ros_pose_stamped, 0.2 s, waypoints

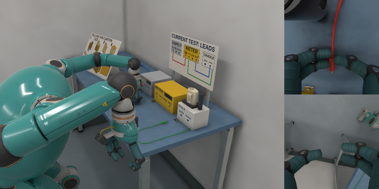R 268 -534 203, 0 0 -100, -43 90 0, 33, tips 0 -26 130, 12 24 131, -12 24 131. L 524 181 6, 0 0 -100, -20 98 0, 3, tips 0 12 129, 12 -7 130, -12 -9 130. Base. Camera 137 -1042 668, 30 85 -43, 94 -33 1
right_pose: {position: {x: 0.2676, y: -0.5336, z: 0.2031}, orientation: {x: 0.223, y: -0.975, z: -0.001, w: 0.002}}
right_gripper: {position: 0.0326}
right_thumb: {thumb_x: 0.0000, thumb_y: -0.0255, thumb_z: 0.1296}
right_index: {index_x: 0.0115, index_y: 0.0242, index_z: 0.1307}
right_middle: {middle_x: -0.0115, middle_y: 0.0242, middle_z: 0.1307}
left_pose: {position: {x: 0.5242, y: 0.1810, z: 0.0063}, orientation: {x: -0.101, y: 0.995, z: 0.001, w: 0.001}}
left_gripper: {position: 0.0028}
left_thumb: {thumb_x: 0.0000, thumb_y: 0.0117, thumb_z: 0.1286}
left_index: {index_x: 0.0115, index_y: -0.0072, index_z: 0.1298}
left_middle: {middle_x: -0.0115, middle_y: -0.0093, middle_z: 0.1304}
base: {forward: 0.0000, left: 0.0000, turn_left: 0.000}

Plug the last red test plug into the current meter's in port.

right_gripper: {position: 0.0330}
right_thumb: {thumb_x: 0.0000, thumb_y: -0.0259, thumb_z: 0.1299}
right_index: {index_x: 0.0115, index_y: 0.0249, index_z: 0.1303}
right_middle: {middle_x: -0.0115, middle_y: 0.0249, middle_z: 0.1303}
left_pose: {position: {x: 0.5242, y: 0.1810, z: 0.0193}, orientation: {x: -0.101, y: 0.995, z: 0.002, w: 0.001}}
left_gripper: {position: 0.0000}
left_thumb: {thumb_x: 0.0000, thumb_y: -0.0073, thumb_z: 0.1155}
left_index: {index_x: 0.0115, index_y: 0.0077, index_z: 0.1201}
left_middle: {middle_x: -0.0115, middle_y: 0.0075, middle_z: 0.1202}
